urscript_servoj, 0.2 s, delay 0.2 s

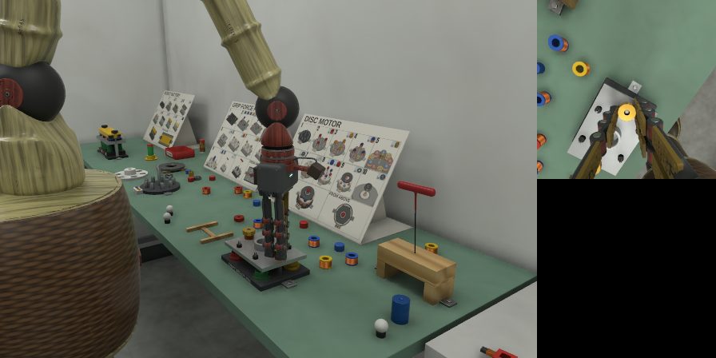R joints 27 12 42 100 0 25 -157, 454 -214 76, 1 0 -100, -76 -65 0, 27. Torso joints 260. Base. Camera 98 -934 449, 40 87 -28, 91 -42 -1
servoj([0.4680, 0.2042, 0.7302, 1.7540, -0.0007, 0.4418, -2.7424])
rq_move(204)
set_torso([0.260])
set_base([0.000, 0.000, 0.0000])

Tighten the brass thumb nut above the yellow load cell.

servoj([0.4709, 0.2023, 0.7294, 1.7583, 0.0109, 0.4380, -1.9346])
rq_move(255)
